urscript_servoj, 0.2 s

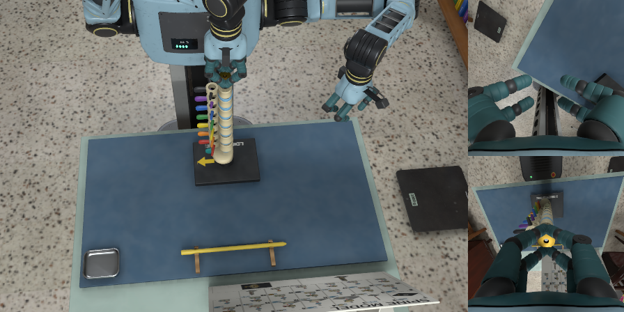R joints 156 -7 -123 62 -17 100 147, 376 48 364, -2 -2 -100, 6 100 -2, 0, tips 20 -3 130, 19 5 130, -19 4 130, -19 -2 130. L joints 144 84 -121 122 -73 107 -16, 356 347 180, 0 0 -100, 57 -82 0, 35, tips 18 25 110, 19 -25 110, -19 -25 109, -19 25 109. Torso joints 614. Base. Camera 1106 1 1219, -53 5 -85, 8 100 1
servoj([2.7220, -0.1139, -2.1441, 1.0831, -0.2900, 1.7525, 2.5612]) # right
rq_move(255) # right
set_thumb([0.020, -0.003, 0.130]) # right
set_index([0.019, 0.005, 0.130]) # right
set_middle([-0.019, 0.004, 0.130]) # right
set_ring([-0.019, -0.002, 0.130]) # right
servoj([2.5207, 1.4647, -2.1147, 2.1286, -1.2748, 1.8625, -0.2803]) # left
rq_move(176) # left
set_thumb([0.018, 0.025, 0.110]) # left
set_index([0.019, -0.025, 0.110]) # left
set_middle([-0.019, -0.025, 0.109]) # left
set_ring([-0.019, 0.025, 0.109]) # left
set_torso([0.614])
set_base([0.000, 0.000, 0.0000])

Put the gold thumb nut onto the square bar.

servoj([2.7213, -0.1145, -2.1454, 1.0832, -0.2901, 1.7510, 2.5621]) # right
set_thumb([0.019, -0.001, 0.129]) # right
set_index([0.019, 0.000, 0.127]) # right
set_middle([-0.019, -0.001, 0.128]) # right
set_ring([-0.019, 0.002, 0.128]) # right
servoj([2.5201, 1.4643, -2.1150, 2.1275, -1.2749, 1.8620, -0.2811]) # left
rq_move(175) # left
set_thumb([0.019, 0.025, 0.110]) # left
set_index([0.019, -0.025, 0.109]) # left
set_middle([-0.019, -0.025, 0.110]) # left
set_ring([-0.019, 0.024, 0.109]) # left
set_base([0.000, 0.000, -0.0001])
